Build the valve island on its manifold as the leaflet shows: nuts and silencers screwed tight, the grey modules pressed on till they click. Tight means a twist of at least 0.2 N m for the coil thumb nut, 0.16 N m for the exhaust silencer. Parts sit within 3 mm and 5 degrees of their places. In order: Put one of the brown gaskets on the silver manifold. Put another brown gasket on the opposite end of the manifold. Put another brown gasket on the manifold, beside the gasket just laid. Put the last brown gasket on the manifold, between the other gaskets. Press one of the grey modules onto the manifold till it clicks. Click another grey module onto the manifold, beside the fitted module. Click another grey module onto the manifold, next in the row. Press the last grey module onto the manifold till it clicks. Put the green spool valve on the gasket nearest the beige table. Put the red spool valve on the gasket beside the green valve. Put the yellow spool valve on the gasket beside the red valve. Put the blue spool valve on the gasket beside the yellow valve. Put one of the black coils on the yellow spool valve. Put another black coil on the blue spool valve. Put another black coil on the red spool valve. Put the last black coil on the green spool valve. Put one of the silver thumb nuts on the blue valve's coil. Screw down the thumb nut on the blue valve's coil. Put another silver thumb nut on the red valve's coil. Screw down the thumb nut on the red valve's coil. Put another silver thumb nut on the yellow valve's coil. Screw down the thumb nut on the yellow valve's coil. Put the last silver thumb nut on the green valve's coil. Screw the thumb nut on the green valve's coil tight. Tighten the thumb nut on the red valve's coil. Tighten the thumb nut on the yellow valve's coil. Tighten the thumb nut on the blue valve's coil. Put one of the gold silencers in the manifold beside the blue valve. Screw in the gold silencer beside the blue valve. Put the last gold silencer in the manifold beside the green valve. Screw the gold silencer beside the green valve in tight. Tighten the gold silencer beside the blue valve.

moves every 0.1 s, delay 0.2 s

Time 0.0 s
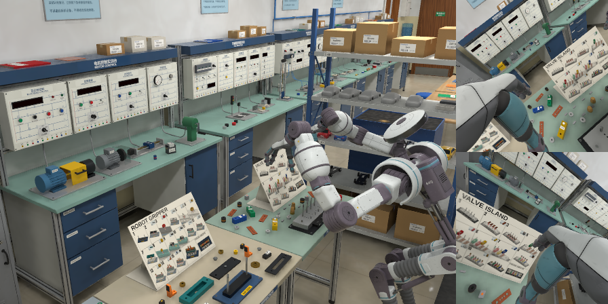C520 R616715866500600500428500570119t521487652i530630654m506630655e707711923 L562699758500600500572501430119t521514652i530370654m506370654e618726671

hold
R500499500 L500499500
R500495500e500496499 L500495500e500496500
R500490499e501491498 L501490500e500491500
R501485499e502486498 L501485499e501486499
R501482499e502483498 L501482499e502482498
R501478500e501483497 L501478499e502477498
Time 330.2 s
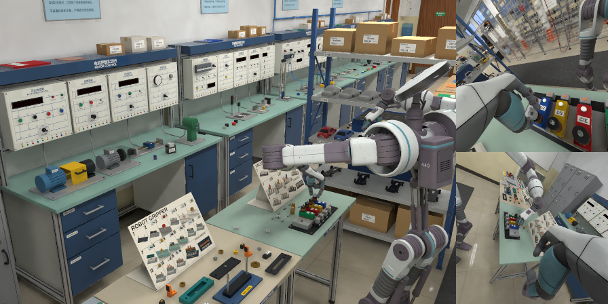C520 R713696881500600500407500463022t524529633i525588635m509554592e824644826 L620762812500600500402500482000t505458652i540430655m509445588e548672716

Lt516509500i486492500
Lt514505500i487495500
Lt509498499i492503499
Lt505489498i498511498
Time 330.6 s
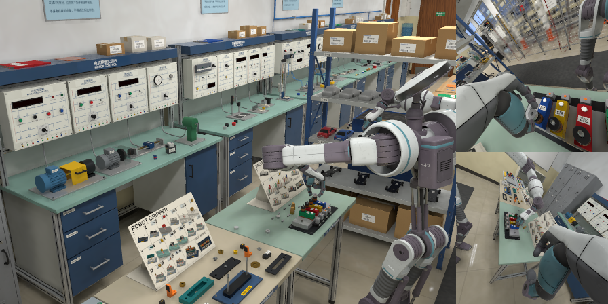C520 R713696881500600500407500463022t524529633i525588635m509554592e824644826 L620763812500600500402500483012t513466653i532421655m509445588e548672716

Lt503484497i501516497
Lt498485497i502516496
Li503515496
Lt497485496i504515495
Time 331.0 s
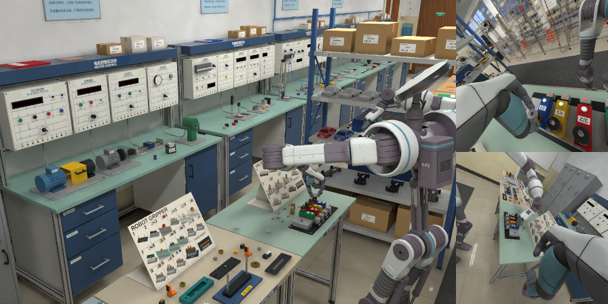C520 R713696881500600500407500463022t524529633i525588635m509554592e824644826 L620763812500600500402500483009t522464652i524424655m509445588e548672716

Lt498484496i505516495
Lt498483497i504516495
Lt499482497i504517495
Lt500482497i502517495
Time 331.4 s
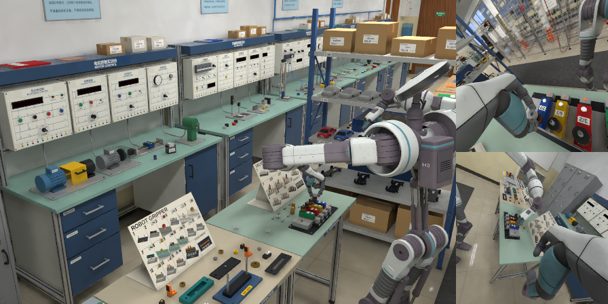C520 R713696881500600500407500463022t524529633i525588635m509554592e824644826 L620763812500600500402500482008t517463652i528425655m509445588e548672716

Lt501482497i501517495
Lt502482497i498517495
Lt496497500i503502500
Lt495501500i504499500
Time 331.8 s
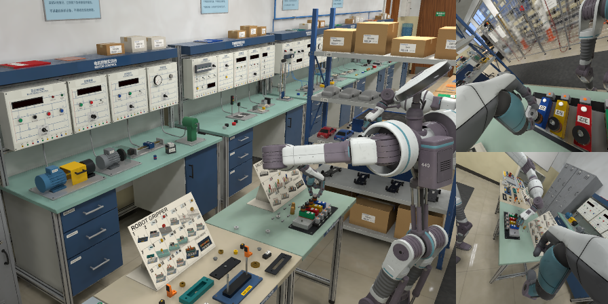C520 R713696881500600500407500463022t524529633i525588635m509554592e824644826 L620762812500600500402500482001t510459653i536429655m509445588e548672716

L500501500t495502500i504498500
Lt500504500i501496500
Lt507508500i494492500
Lt514509500i487491500
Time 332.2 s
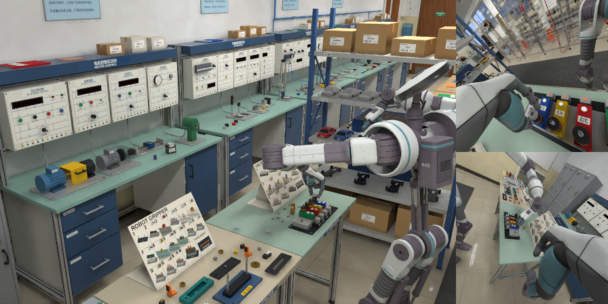C520 R713696881500600500407500463022t524529633i525588635m509554592e824644826 L620763812500600500402500482001t503459653i541429655m509445588e548673716

Lt516508500i485493500
Lt511502499i490499499
Lt506493498i496508498
Lt503485498i500515497
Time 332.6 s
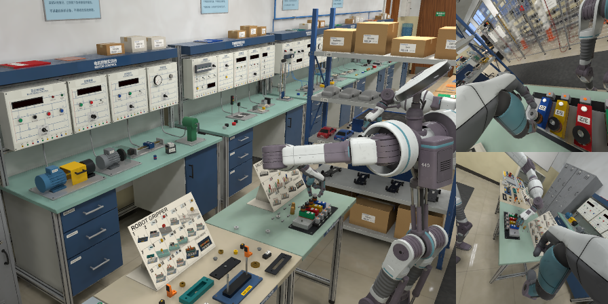C520 R713696881500600500407500463022t524529633i525588635m509554592e824644826 L620763812500600500402500483014t516467653i529420655m509445588e548672716

Lt502484497i501516496
Lt498485497i502516496
Li504516495
Lt497484496i505516495
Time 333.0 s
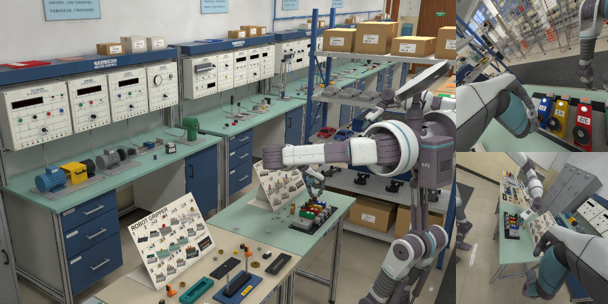C520 R713695881500600500407500463022t524529633i525588635m509554592e824644826 L620763812500600500402500483009t521464653i524423654m509445588e548672716

Lt497483496i505516495
Lt496482497i504517495
Lt497481497i503517495
Lt498481497i502518495
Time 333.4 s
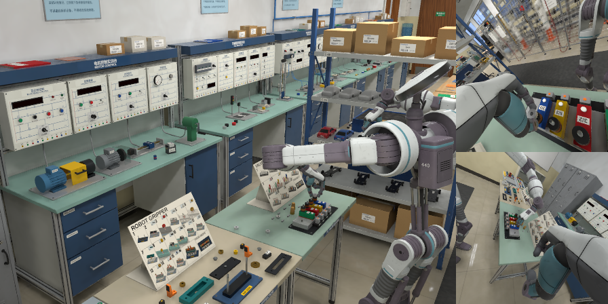C520 R713696881500600500407500463022t524529633i525588635m509554592e824644826 L620763812500600500402500482007t518463653i530425655m509445588e548672716

Lt499481497i500517495
Lt500481496i498516495
Lt492497499i504500500
Lt490499499i504498500
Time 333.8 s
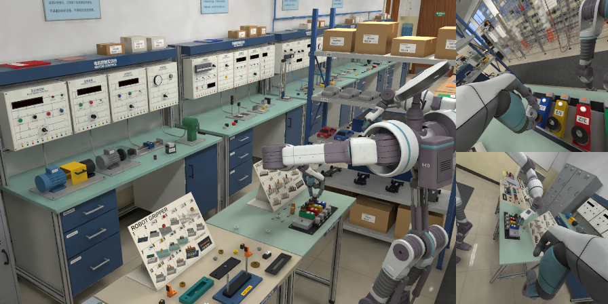C520 R713695881500600500407500463022t524529633i525588635m509554592e824644826 L619762811499600500402499482002t512460654i537430655m509445588e548672715

Lt493501499i503496500
Lt503506499i497493500
Lt511509499i489491500
Lt516509500i485492500
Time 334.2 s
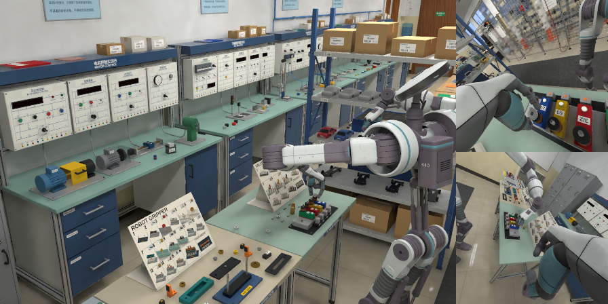C520 R713696881500600500407500463022t524529633i525588635m509554592e824644826 L620763812500600500402500482004t504461653i540427655m509445588e548672716

Lt513505500i487496500
Lt508496499i494504499
Lt504487497i499513497
Lt502483496i501517496
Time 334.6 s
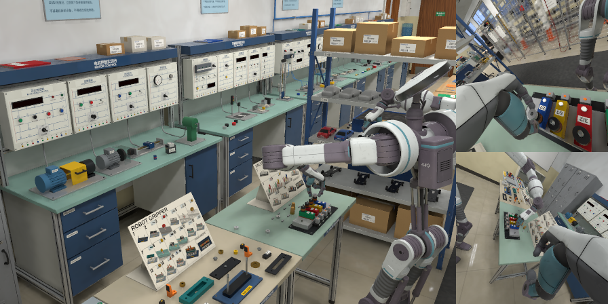C520 R713695881500600500407500463022t524529633i525588635m509554592e824644826 L620763812500600500402500483015t520468653i525419655m509445588e548672716

Lt498485497i502516496
Li503516496
Lt497484496i504516495
Li505516495
Lt497482497i505517495
